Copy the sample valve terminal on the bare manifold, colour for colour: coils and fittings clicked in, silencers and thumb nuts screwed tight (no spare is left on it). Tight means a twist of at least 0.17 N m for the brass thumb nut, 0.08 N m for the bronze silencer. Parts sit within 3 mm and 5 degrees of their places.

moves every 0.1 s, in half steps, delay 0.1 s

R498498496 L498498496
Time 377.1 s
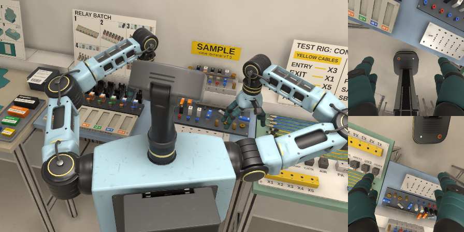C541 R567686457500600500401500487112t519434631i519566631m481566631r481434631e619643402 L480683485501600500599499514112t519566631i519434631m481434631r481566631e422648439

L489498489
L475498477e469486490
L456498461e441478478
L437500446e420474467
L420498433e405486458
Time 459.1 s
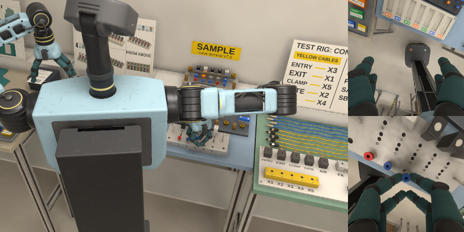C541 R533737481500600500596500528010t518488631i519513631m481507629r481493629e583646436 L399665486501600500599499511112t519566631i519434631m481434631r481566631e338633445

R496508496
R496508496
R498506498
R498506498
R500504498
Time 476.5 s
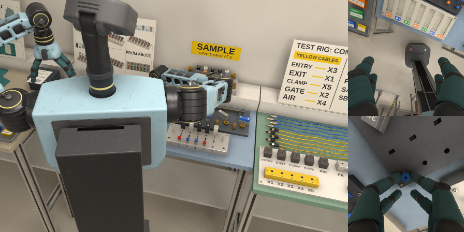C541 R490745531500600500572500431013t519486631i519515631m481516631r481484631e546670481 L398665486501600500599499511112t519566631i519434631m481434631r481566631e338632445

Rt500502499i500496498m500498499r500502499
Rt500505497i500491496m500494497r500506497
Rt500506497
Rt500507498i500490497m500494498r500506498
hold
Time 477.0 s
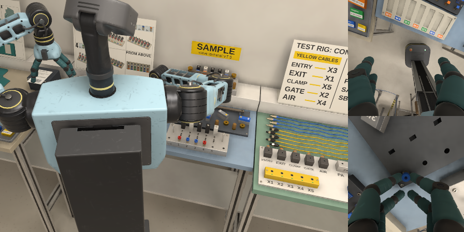C541 R490745531500600500572500431010t519487631i519513631m481509629r481491629e546670481 L398666486501600500599499511112t519566631i519434631m481434631r481566631e338632445

hold
Ri500490496
hold
hold
R500490498
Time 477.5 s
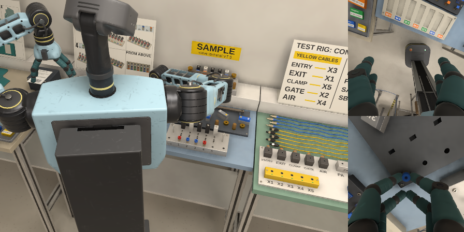C541 R490745531500600500572500431009t519488631i519513632m481507629r481493629e546670481 L398665486501600500599499511112t519566631i519434631m481434631r481566631e338632445

R500478498
R502458498
R508438496
R519418483
R534410466
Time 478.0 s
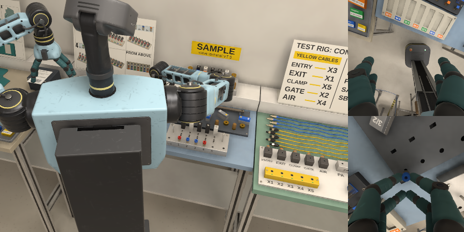C541 R490739530500600500572500431009t519488631i519513632m481507629r481493629e548668481 L398666486501600500599499511112t519566631i519434631m481434631r481566631e338632445

R559424440
R579450421
R595476408
R602492402
R604498398
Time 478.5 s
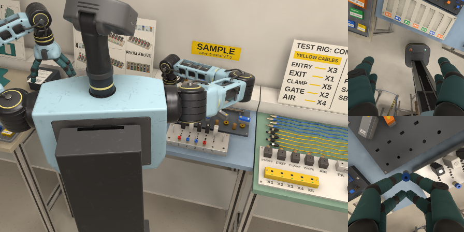C541 R503725518499600502572501431009t519488631i519513632m481507629r481493629e564661471 L398666486501600500599499511112t519566631i519434631m481434631r481566631e338632445

R604498398
R602500396
R602502396
R602502396
R602504398
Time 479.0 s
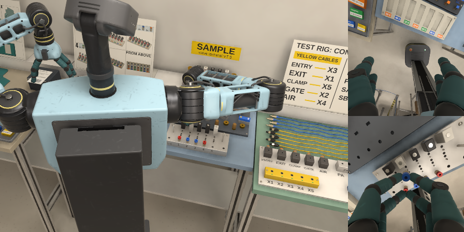C541 R525725497499600501572501431009t519488631i519513632m481507629r481493629e580650446 L399665486501600500599499511112t519566631i519434631m481434631r481566631e338632445

R594514402
R581526415e502444406
R555544443
R528556472
R510552491
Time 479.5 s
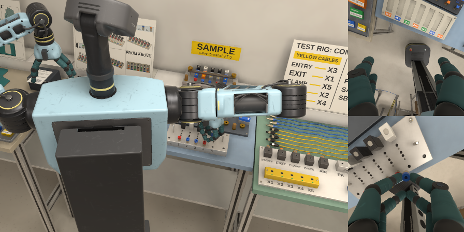C541 R544729478499600501572501431009t519488631i519513632m481507629r481493629e584637423 L399665486501600500599499511112t519566631i519434631m481434631r481566631e338633445

R502538500
R498520498
hold
R498500496
hold
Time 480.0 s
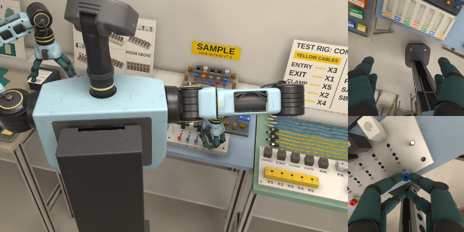C541 R545737477500600500572500431009t519488631i519513632m481507629r481493629e584639426 L399665486501600500599499511112t519566631i519434631m481434631r481566631e338633445

hold
hold
hold
hold
R498498498
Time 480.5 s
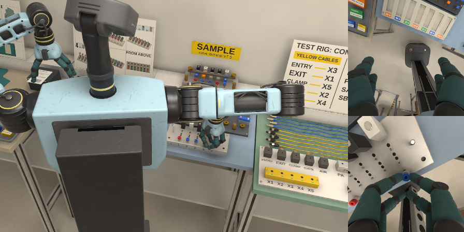C541 R545737477500600500572500431009t519488631i519513632m481507629r481493629e584639427 L399665486501600500599499511112t519566631i519434631m481434631r481566631e338633445

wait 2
R498502500
R498504502
R498506500
R498506498
R498506498
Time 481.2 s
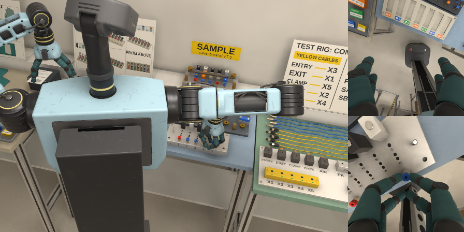C541 R545738478500600500572500431009t519488631i519513632m481507629r481493629e584639427 L399665486501600500599499511112t519566631i519434631m481434631r481566631e338633445

R498506498
hold
hold
hold
R500504498t500507497i500488495m500497499r500503499
R500510498t500509497i500486494m500495498r500505498
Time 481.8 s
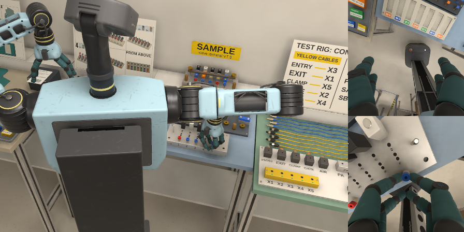C541 R545739478500600500572500431009t519488631i519513632m481507629r481493629e584640428 L399665486501600500599499511112t519566631i519434631m481434631r481566631e338633445

R500514498t500509496m500494497r500506497
R500514500i500485493
R500510500
R500508500t500509497i500484493m500493497r500507497
Rt500511496i500480491m500490495r500510495
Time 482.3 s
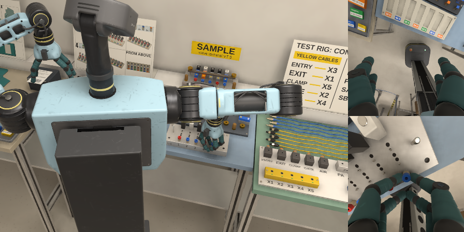C541 R545741478500600500572500431008t519489630i519513631m481506628r481494628e584641429 L398665486501600500599499511112t519566631i519434631m481434631r481566631e338633445

Rt500512495i500479490m500489494r500511494
R500502500
R500500500
R500496500
R500494500
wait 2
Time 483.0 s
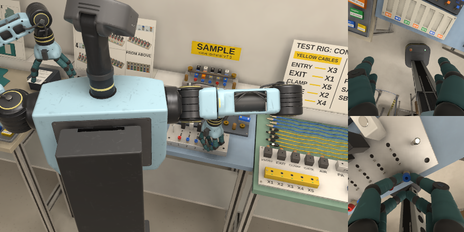C541 R545741478500600500572500431008t518489630i519513631m481506628r481494628e584641429 L399666486501600500599499511112t519566631i519434631m481434631r481566631e338633445

R498496498
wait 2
Rt500509496i500484493m500492496r500508496
R500498500t500503499i500494498m500497499r500503499
Rt500499500i500501500m500501500r500499500
R500496498t500497500i500503500m500503500r500497500
R500490498t500495500i500505500m500505500r500495500
R500482498t500493500i500505499m500508501r500492501
R498466498t500495500i500503499m500509502r500491502
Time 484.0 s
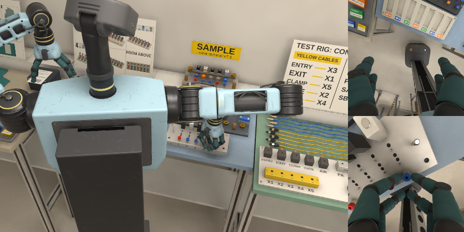C541 R545740478500600500572500431017t518485631i519517632m481510628r481490628e584640429 L399665486501600500599499511112t519566631i519434631m481434631r481566631e338633445

R502448500500496500500m500507502r500493502
R515434511500480500500m500505502r500495502
R532432526500456500500m500504501r500496501
R555452547500426500500
R574476564500402500500t500499500i500501500
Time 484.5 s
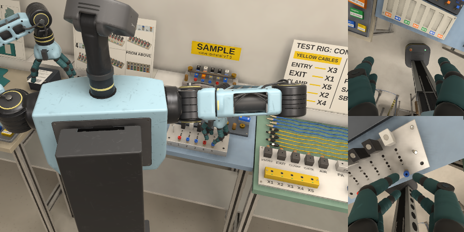C541 R548728481500600500582500443023t518481631i519519631m481518631r481481631e584636424 L398665486501600500599499511112t519566631i519434631m481434631r481566631e338633445

R587494575500388500500
R591500583500382500500m500501500r500499500
R593500587502382500500
R591504585502384500500t500499500i500501500m500501500r500499500
R583522581502392498500
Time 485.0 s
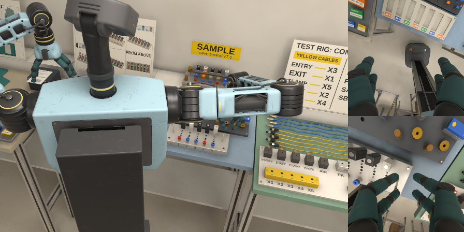C541 R567727497499600499597501523024t518480631i519520631m481520631r481480631e584639429 L399665486501600500599499511112t519566631i519434631m481434631r481566631e338633445

R572540572502406498500
R551556553502432498500
R530558534502458498500
R511548515
R502534504502492498500
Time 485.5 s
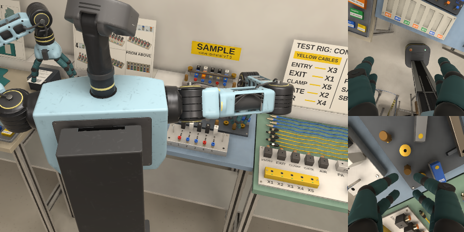C541 R580736510499600499570502571026t518479631i519521631m481521631r481479631e582648441 L399665486501600500599499511112t519566631i519434631m481434631r481566631e338633445

R500518498
R500508498
hold
hold
R498498498
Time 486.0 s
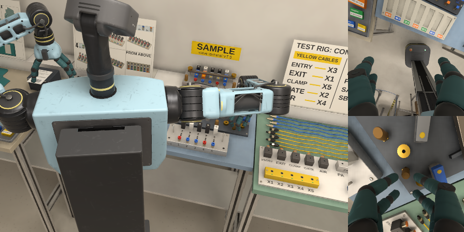C541 R580740511499600499569501572026t518479631i519521631m481521631r481479631e582650443 L399665486501600500599499511112t519566631i519434631m481434631r481566631e338633445

R498500498
R498506498
R498516496
R500516496
R500510496
hold
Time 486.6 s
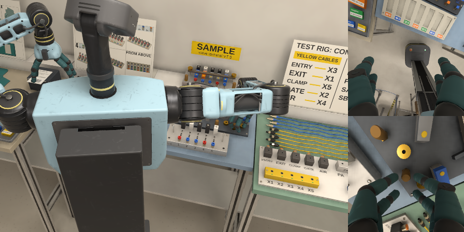C541 R580742511499600499569501572026t518479631i519521631m481521631r481479631e581651443 L399665486501600500599499511112t519566631i519434631m481434631r481566631e338633445

hold
Rt500505500i500495500m500495500r500505500
Rt500509500i500490500
Rt500504500i500496500r500505500
Rt500504500i500496500m500495500r500505500
Rt500499500i500501500m500495500r500505500
